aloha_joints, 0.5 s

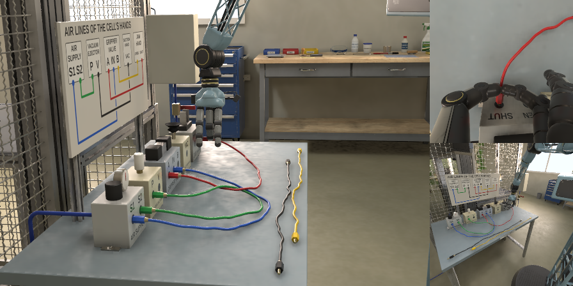R joints 43 76 6 78 1 31 -119, 642 -424 56, 2 14 -99, 22 97 14, 0, tips 0 -13 160, 30 95 176, 0 9 162, -30 95 176. Torso joints 864. Base. Camera 874 1393 493, -13 -96 -24, -99 14 -2
[0.748, 1.328, 0.111, 1.356, 0.018, 0.536, -2.084, 0.00, 0.000, -0.013, 0.160, 0.030, 0.095, 0.176, 0.000, 0.009, 0.162, -0.030, 0.095, 0.176, 0.864, 0.000, 0.000, 0.000]

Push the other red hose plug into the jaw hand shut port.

[0.739, 1.335, 0.115, 1.318, 0.018, 0.558, -2.075, 0.00, 0.000, 0.009, 0.144, 0.030, 0.095, 0.176, 0.000, -0.024, 0.136, -0.030, 0.095, 0.176, 0.864, 0.000, 0.000, 0.000]
